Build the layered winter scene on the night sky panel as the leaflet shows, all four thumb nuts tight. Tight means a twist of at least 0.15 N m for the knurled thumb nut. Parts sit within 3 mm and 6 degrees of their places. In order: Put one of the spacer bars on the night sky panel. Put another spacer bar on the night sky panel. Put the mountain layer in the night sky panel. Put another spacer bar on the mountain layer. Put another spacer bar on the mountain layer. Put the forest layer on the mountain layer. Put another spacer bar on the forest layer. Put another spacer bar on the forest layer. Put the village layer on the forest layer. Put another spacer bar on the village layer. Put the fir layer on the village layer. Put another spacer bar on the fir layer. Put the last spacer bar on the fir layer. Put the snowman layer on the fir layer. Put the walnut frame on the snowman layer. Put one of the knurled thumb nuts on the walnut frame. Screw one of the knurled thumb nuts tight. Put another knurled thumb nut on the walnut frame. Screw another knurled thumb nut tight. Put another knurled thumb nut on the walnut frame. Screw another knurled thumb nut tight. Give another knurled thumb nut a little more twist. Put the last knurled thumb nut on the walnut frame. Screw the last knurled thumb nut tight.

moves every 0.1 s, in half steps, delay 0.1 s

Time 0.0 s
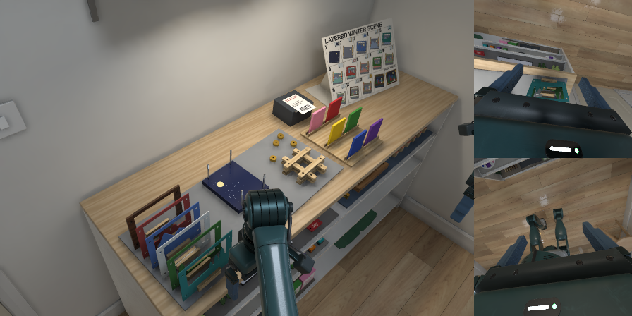C543 R628644372500600499578501563110e688624400 L515665340500600500423500436110e528643274

hold
R500496500 L500496500
R500484500e500484500 L500484500e500484500
R500470500e500468500 L500468500e500468500
R500458500e500458500 L500456500e500458500
R500448500e498454499 L500450500e500454502
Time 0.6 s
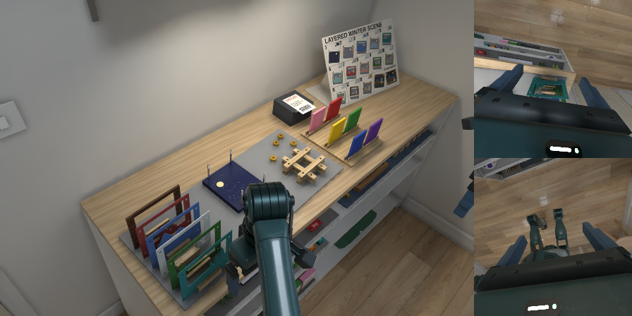C543 R628639372500600499578501563110e688620400 L515660340500600500423500436110e529639274

R500446500e497452497 L500448500e502452501
R500456498e500458498 L500456500e500458502
R500462500e500462500 L500462500e500462500
R500466500e500464502 L500466500e500462498
R500462500e500462500 L500460500e500460500
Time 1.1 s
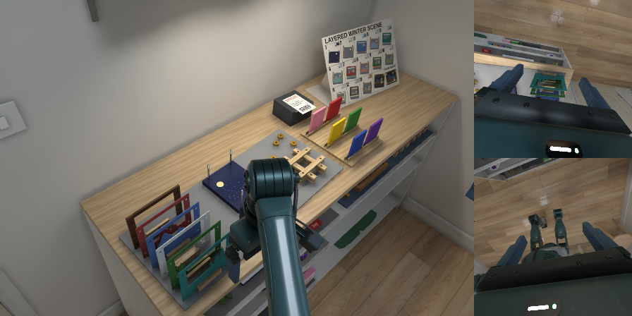C543 R628626372500600499578501563110e687608400 L515648340500600500423500436110e529627274

R500462500e500462500 L500460500e500462500
R500462500e500462500 L500462500e500462500
R500470500e502464501 L500470500e497466497
R500482500e503474503 L500484500e497476495
hold
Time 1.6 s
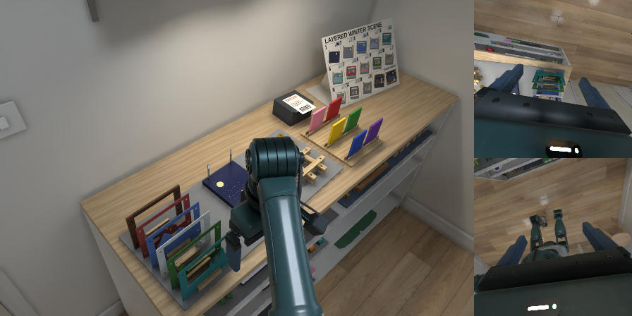C543 R628617372500600499578501563110e687598400 L515638340500600500423500436110e529617274

hold
hold
hold
hold
R500500500 B502500501
B510501502
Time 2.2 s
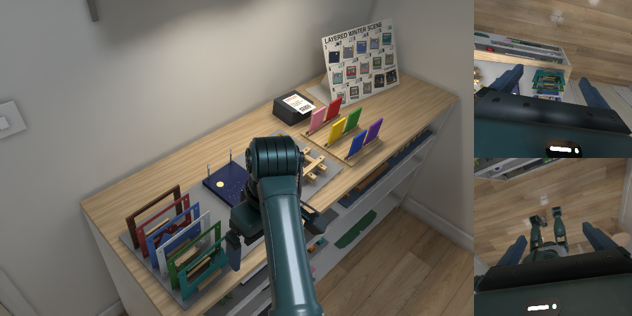C543 R628617372500600499578501563110e688596400 L515638340500600500423500436110e528616273

B521502504
B532503507
B540505510
B548506512
B555506513
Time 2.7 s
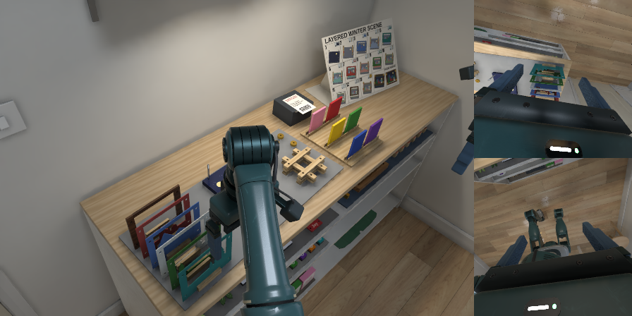C543 R617617380499600500576501565110e676596410 L504638347500600500424500435110e519615280

B560506514
B564507515
B565508515
B565508515
B561507514
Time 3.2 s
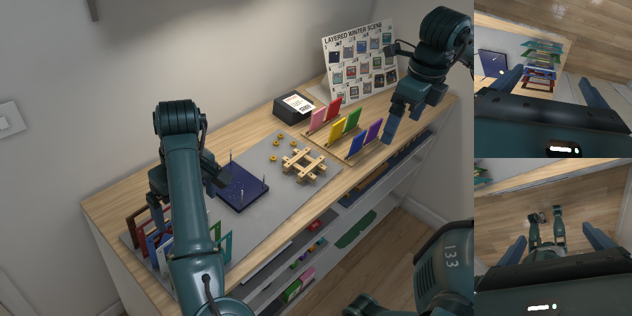C543 R587617401500600499573501569110e644596434 L477638361500600500428500431110e495615296

B558506514
B552506512
B545505511
B537504509
B528503506
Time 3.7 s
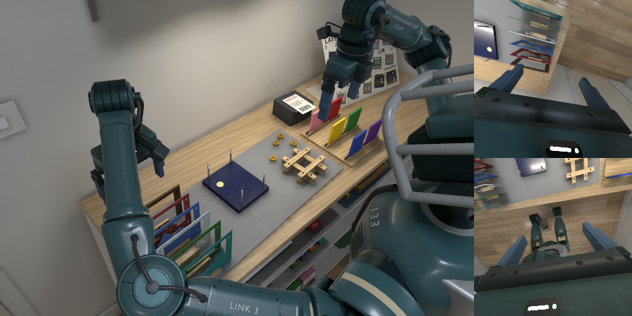C543 R558617419500600499569501572110e615596455 L451638374500600500432500427110e473615309

B517502504
hold
hold
hold
hold
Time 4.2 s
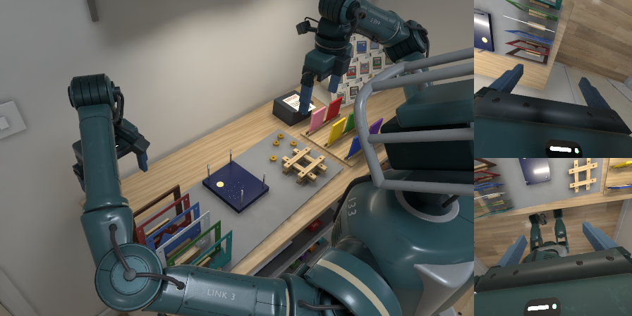C543 R551617423500600499568501573110e606596460 L444638377500600500433500426110e467615312

hold
hold
hold
R502512508500506500497e515498500
R503526520500512500490e532496502
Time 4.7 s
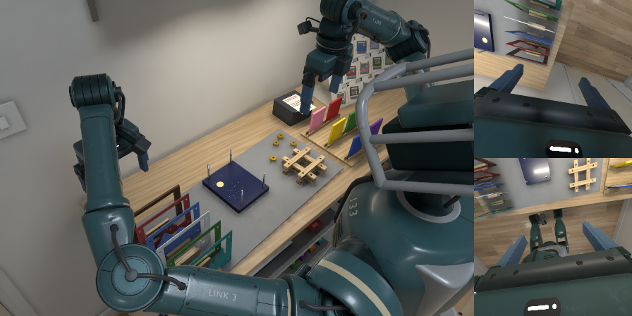C543 R551617423500600499568501573110e607596460 L444638377500600500433500426110e467615312

R505538530500520500500e542496504
R507548537500526500493e547500505
R507554544500528500500e542512510
R507556544500530500492e533524515
R507558544500530500500
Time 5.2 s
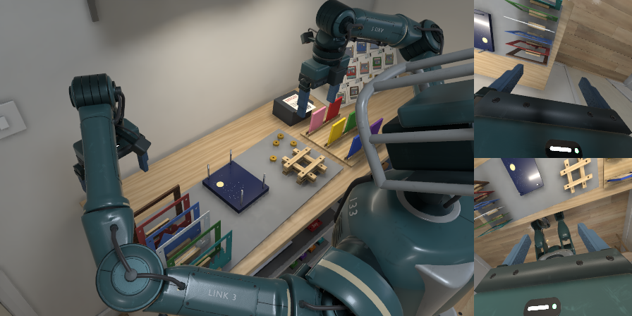C543 R553628432500600499581500558093e617597462 L444638377500600500433500426110e467615312

R509558545500530500493
R510558547500532500500
R508560548500532502492
R507560546502530500500
R509560545502530500493e525526508
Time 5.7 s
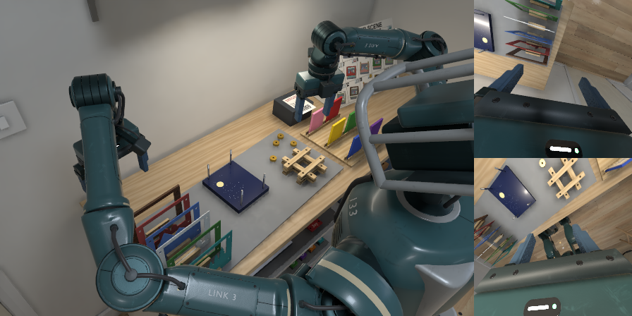C543 R555644445499600499595501532070e625606466 L444638377500600500433500426110e467615312

R509556543500530500500e526522506
R508552541500528500497
R506540532500522500500
R503528522500514500500
R501514512500508502500
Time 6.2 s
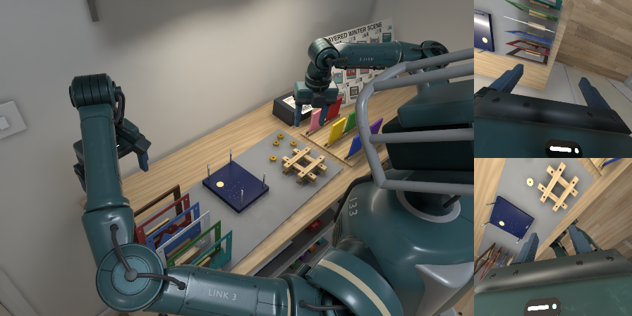C543 R557659456500600499600500506060e630613468 L444638377500600500433500426110e467615312

hold
hold
hold
hold
R504508501500506500503
R509518504500512500495
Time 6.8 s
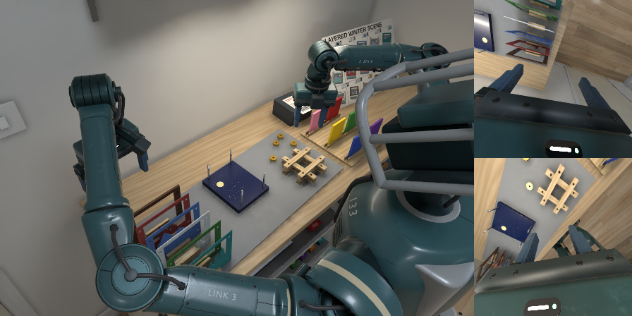C543 R557661457499600500600501502060e631614468 L444638377500600500433500426110e467615312

R512526507500518498500
R515532509500524500490
R516538508500530500500
R521542509500532500497
R519540512500530500500
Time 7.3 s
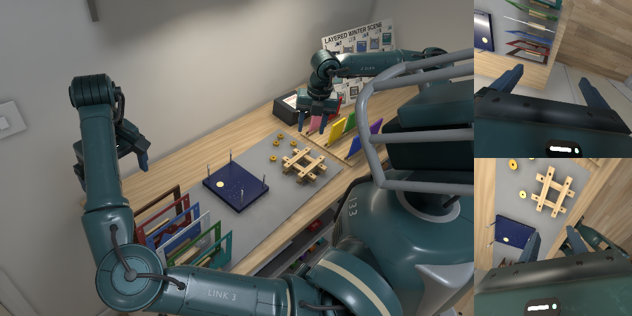C543 R560669459499600500598501482051e635618469 L444638377500600500433500426110e467615312

R519540510500530500496
R519540510500530500500
R519538510500530500496
R521540509500532500500e519510495
R521540509500530500497
